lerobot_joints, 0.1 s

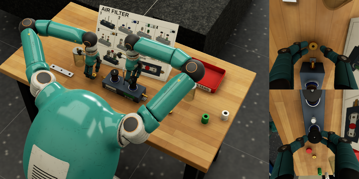R joints 141 56 -83 116 116 -86 89, 394 -44 962, 0 0 -100, 100 0 0, 32, tips 0 -24 145, 12 25 146, -12 24 146. L joints 114 80 -73 131 -79 86 78, 397 187 868, 0 -1 -100, 100 0 0, 32, tips 0 25 145, 12 -25 147, -12 -24 146. Torso joints 355. Base. Camera -653 -660 2337, 55 32 -77, 50 -86 0
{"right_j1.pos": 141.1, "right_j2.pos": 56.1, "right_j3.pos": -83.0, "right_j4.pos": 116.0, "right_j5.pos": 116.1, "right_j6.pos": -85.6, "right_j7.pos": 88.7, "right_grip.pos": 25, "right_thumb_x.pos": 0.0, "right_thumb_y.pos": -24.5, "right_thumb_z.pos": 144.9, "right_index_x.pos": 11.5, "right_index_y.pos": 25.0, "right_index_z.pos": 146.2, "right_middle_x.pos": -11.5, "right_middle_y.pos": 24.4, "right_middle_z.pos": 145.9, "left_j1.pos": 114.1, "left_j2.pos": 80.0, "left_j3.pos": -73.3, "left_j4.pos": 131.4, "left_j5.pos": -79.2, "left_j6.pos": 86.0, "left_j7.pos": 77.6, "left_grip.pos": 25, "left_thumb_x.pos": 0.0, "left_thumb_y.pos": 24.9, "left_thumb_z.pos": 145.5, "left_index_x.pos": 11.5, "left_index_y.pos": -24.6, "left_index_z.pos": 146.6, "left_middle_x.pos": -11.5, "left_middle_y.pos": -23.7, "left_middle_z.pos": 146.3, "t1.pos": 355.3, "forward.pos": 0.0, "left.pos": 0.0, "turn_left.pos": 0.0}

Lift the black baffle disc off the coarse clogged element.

{"right_j1.pos": 141.7, "right_j2.pos": 56.1, "right_j3.pos": -82.4, "right_j4.pos": 115.3, "right_j5.pos": 117.1, "right_j6.pos": -86.6, "right_j7.pos": 88.4, "right_grip.pos": 14, "right_thumb_x.pos": 0.0, "right_thumb_y.pos": -12.7, "right_thumb_z.pos": 141.0, "right_index_x.pos": 11.5, "right_index_y.pos": 16.0, "right_index_z.pos": 144.1, "right_middle_x.pos": -11.5, "right_middle_y.pos": 15.7, "right_middle_z.pos": 143.8, "left_j1.pos": 116.0, "left_j2.pos": 80.4, "left_j3.pos": -71.7, "left_j4.pos": 130.7, "left_j5.pos": -76.4, "left_j6.pos": 87.9, "left_j7.pos": 77.2, "left_grip.pos": 25, "left_thumb_x.pos": 0.0, "left_thumb_y.pos": 25.2, "left_thumb_z.pos": 145.6, "left_index_x.pos": 11.5, "left_index_y.pos": -24.8, "left_index_z.pos": 146.5, "left_middle_x.pos": -11.5, "left_middle_y.pos": -24.4, "left_middle_z.pos": 146.4, "t1.pos": 355.3, "forward.pos": -0.1, "left.pos": -0.1, "turn_left.pos": 0.0}
